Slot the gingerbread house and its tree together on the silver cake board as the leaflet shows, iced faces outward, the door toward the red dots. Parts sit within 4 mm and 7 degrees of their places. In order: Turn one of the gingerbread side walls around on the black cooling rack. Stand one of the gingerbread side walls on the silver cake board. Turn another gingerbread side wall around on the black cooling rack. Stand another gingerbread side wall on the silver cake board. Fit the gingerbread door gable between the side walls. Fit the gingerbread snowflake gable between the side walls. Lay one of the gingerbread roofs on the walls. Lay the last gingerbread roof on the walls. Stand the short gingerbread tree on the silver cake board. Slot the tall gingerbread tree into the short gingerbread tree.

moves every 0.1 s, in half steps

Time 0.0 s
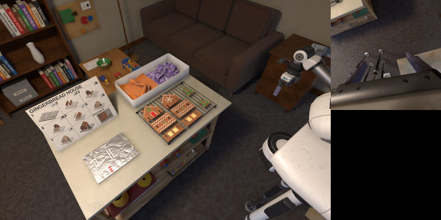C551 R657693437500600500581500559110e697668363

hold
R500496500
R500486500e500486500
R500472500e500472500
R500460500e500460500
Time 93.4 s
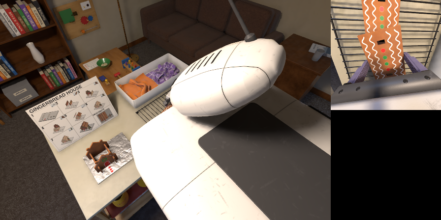C551 R504737442487599509417484553096e588664392

R405478434511460519500e498516501
R407478434509460520500e495518504
R405474434508460521500e488518512
R402472433506462522500e483518519
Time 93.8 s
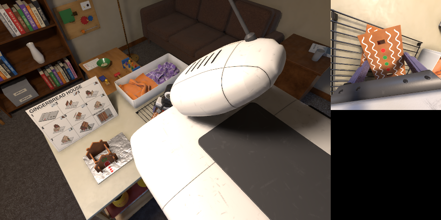C551 R485732429471595510409469527096e587667393

R402470433506462522500
R403470431503462521500
R405468430503462521500
R405470430500462520500e457520540
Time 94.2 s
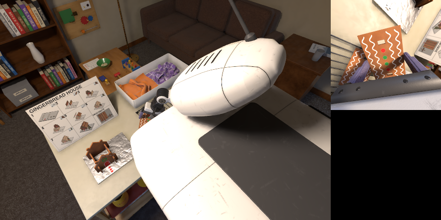C551 R465726415456590503410456502096e581671399

R406470432499462521500e452520543
R407470429498462519500e444522544
R407470429496462520500e437526545
R407470429496462520500e428524545
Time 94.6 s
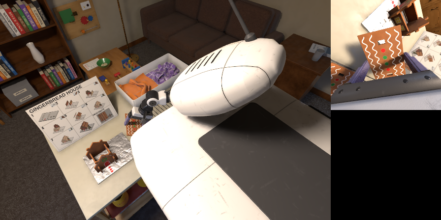C551 R446720401446583488419445480096e570675409

R405476430495460518500e419528545
R404480428493460519500e410532543
R408492426492460517500e405538538
R411502425492460517500e404542530
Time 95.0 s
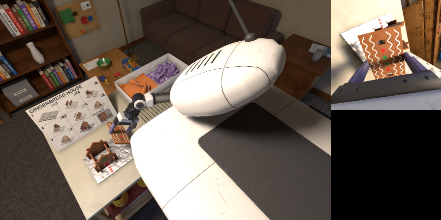C551 R427718387443576469435435462096e552681418

R420518429491464513500e408544521
R432532439492470511500e419544512
R452540459496482506500
R471536476
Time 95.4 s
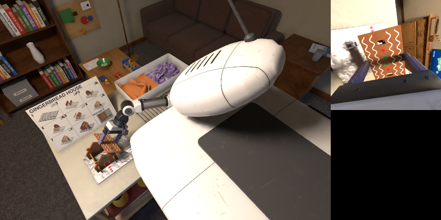C551 R414724376445571455447429454096e535689421

R489522490
hold
hold
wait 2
R498502501
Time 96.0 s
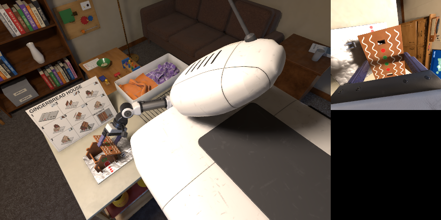C551 R414726375445571456446429454096e534691421

R496506500
R492508497
R492508497
R492506497
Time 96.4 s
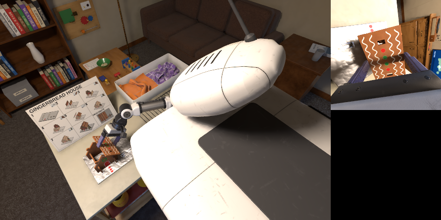C551 R412727375445571456446429454096e533692421

R494506496
R494506496
R494508496
R494508496
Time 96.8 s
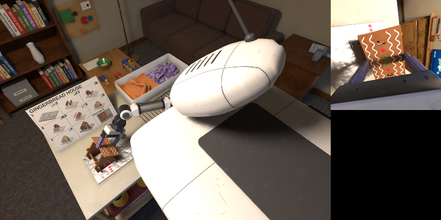C551 R411729374445571456446429454096e531693421

R496508495
R496506495
R496506495
R496506497
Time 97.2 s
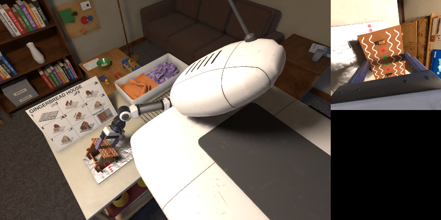C551 R410730373445571456446429454096e530693421

hold
R501500502
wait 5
R501500502500500500508
hold
hold
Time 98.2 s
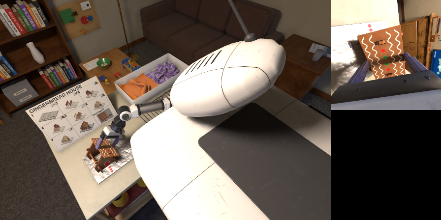C551 R410730374445571456446429454101e530694421

hold
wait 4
R512482507
R525462519499502498500
R534436530503506496500
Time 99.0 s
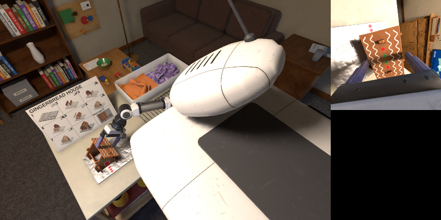C551 R412726375445571456446429454104e533692421

R539424537506514493500e537440509
R557434550510530484500e554420507
R575458564513544476500e568414499
R589480571513552472500e574422489
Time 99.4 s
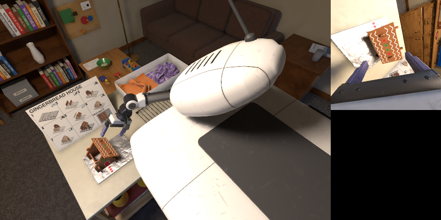C551 R423714385445579471431438462104e543678422

R592490569511552473505e576428482
R595502566507550472500e572438475
R600510566505550473500
R601516565502550472500
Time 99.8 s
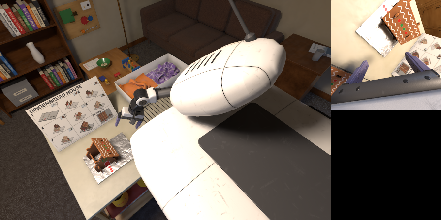C551 R443713399455589494412455487104e558665417

R601522563501552473505e560462467
R600530561498552472497e551464467
R599536559496552473500e543472469
R596542558494552474500e538482473
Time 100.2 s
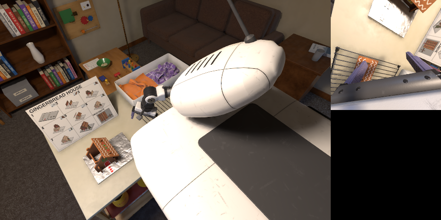C551 R463719411472596506406472521106e570659410

R594546557492554475500e531486477
R590554555489556477500e524494480
R585556553487556477500
R575562546486554480500
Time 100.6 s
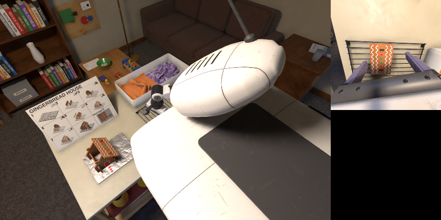C551 R481729422491599506418489557106e575658405

R560566538487548482500
R538560524490532489500
R517548512496514495500
R504526503499504498500
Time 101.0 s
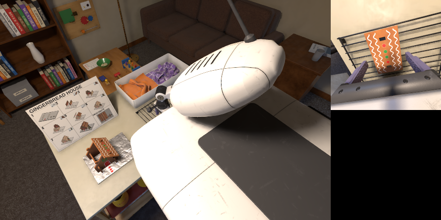C551 R490741427500600500434500575106e576663405

hold
hold
hold
hold
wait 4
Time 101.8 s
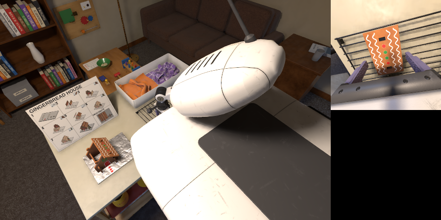C551 R490742427500600500434500575106e575664405

R497516499
R495532498e492512506
R495540498
R498534501
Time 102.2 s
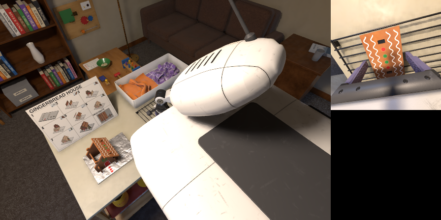C551 R489747427500600500434500575106e574666406

R500520500
hold
R500500500
R500500500502500499487
hold
